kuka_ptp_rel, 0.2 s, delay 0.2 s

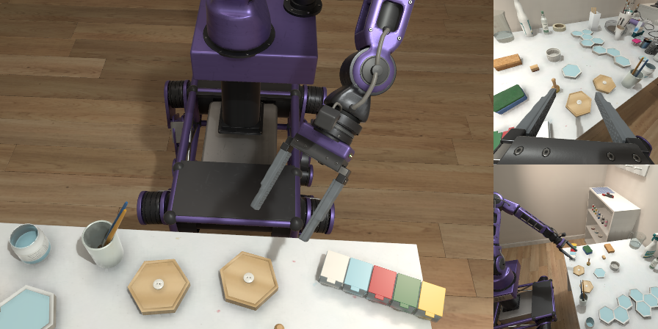R joints -86 45 -65 126 -49 15 -61, 506 97 163, 67 -46 -58, -57 -82 -1, 77. Torso joints 55. Camera 868 63 763, -61 -3 -80, -6 100 0

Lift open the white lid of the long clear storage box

PTP_REL {A1 1.05, A2 4.39, A3 -1.58, A4 0.48, A5 0.26, A6 -13.06, A7 -0.48}
GRIP(74.0)
